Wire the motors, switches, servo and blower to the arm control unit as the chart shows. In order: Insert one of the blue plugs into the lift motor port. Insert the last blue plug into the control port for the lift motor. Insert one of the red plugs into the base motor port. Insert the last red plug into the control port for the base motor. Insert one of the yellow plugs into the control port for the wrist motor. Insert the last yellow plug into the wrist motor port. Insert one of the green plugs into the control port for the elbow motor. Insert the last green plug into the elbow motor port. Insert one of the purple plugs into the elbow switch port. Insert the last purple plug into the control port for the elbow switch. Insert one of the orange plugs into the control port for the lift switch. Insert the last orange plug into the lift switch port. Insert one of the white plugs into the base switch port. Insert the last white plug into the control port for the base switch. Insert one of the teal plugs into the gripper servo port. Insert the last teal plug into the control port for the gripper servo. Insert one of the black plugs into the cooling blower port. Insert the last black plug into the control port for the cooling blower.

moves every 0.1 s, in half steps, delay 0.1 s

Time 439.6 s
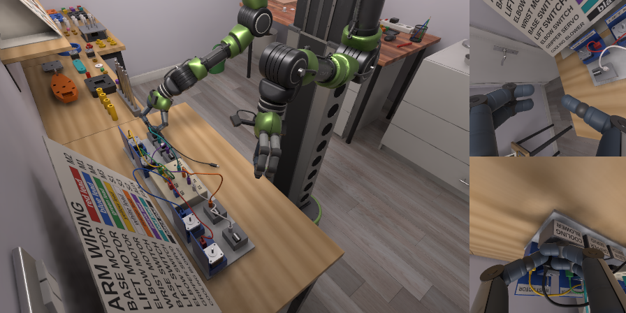C544 R425664454470580448593512466000t500492630i512498628m488511628e521585522 L517609348486561422490577563037t500527629i512474631m488473630e587584436

R507500502t500513491i500496496m500489496
Rt500505497i500498498m500496498
Rt500499500i500501500m500500499
Rt500498500i500502500m500502499
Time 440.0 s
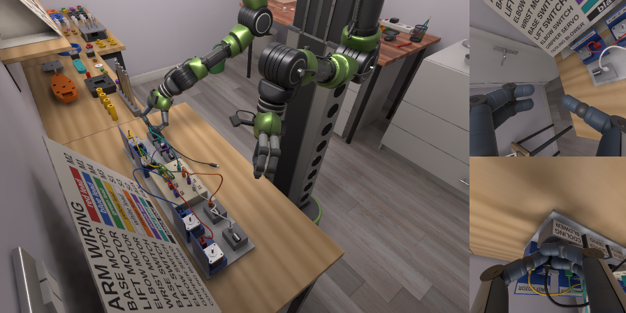C544 R425664454470580448593512466000t500492630i512499628m488512629e522584522 L517609347486561422490577563037t500527629i512474631m488473630e587584436

Rt500496500i500504500m500503499
Rt500493500i500507500m500506501
Rt500492500i500512501m500508502
Ri500513501m500505502
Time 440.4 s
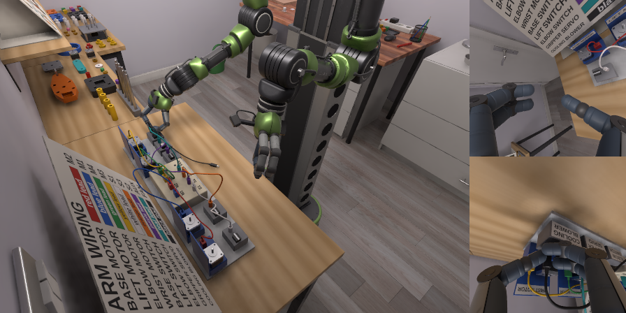C544 R425664454471581448593512466008t500486630i512505629m488516628e522584522 L517609347486561422490577563037t500527629i512474631m488473630e587584436

Ri500510502m500501502
Rm500497501
R501498502i500504502
R498492501506498505500
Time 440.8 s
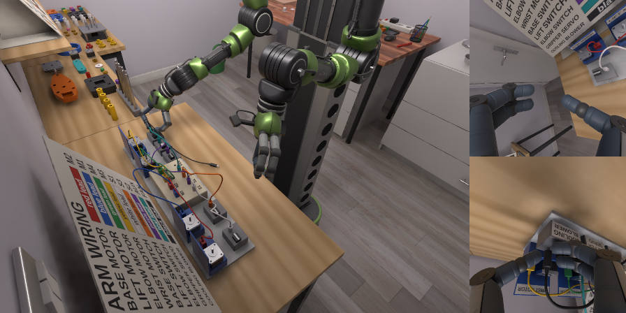C544 R425664454471581448593512466016t500483630i512514630m488517630e522584522 L517609347486561422490577563037t500527629i512474631m488473630e587584436

R497486497512496511500i500503501
R494480494515494514500
R494480495517494514500
R495484497511496509500i500499500
